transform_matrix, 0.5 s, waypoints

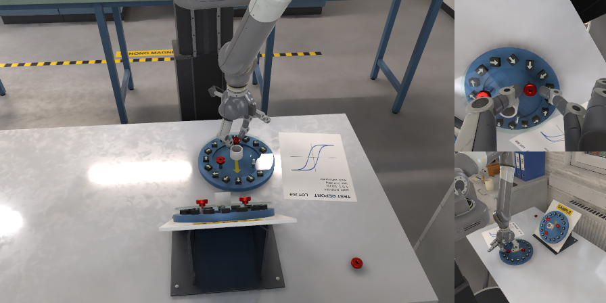R 285 34 797, 0 0 -100, -61 79 0, 33, tips 0 -29 176, 30 123 159, 0 27 178, -30 125 157. Base. Camera 1176 -184 1600, -71 15 -69, 20 98 1
matrix: -0.791 -0.612 0.001 0.285 -0.612 0.791 0.001 0.034 -0.001 0.000 -1.000 0.797; gripper: 0.033; thumb: 0.000 -0.029 0.176; index: 0.030 0.123 0.159; middle: 0.000 0.027 0.178; ring: -0.030 0.125 0.157
base: 0.000 0.000 0.000

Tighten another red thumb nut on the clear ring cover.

matrix: -0.794 -0.608 0.001 0.285 -0.608 0.794 0.000 0.034 -0.001 0.000 -1.000 0.797; gripper: 0.007; thumb: 0.000 -0.014 0.172; index: 0.030 0.119 0.161; middle: 0.000 0.006 0.172; ring: -0.030 0.119 0.162
